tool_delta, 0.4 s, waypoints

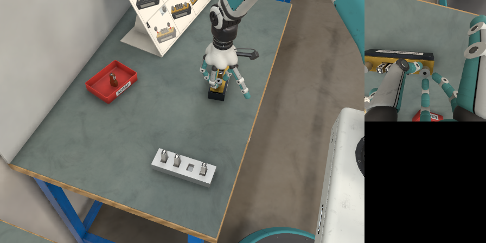R 117 855 823, 0 100 0, -90 0 -44, 32, tips 0 -24 147, 112 -36 130, 14 19 146, -14 20 147, -113 -37 129. Base. Camera 1783, 0 80 61, 100 0 0

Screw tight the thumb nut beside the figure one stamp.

R500500502500500408499i500500500m500501500r500500500l500500500 B500500500
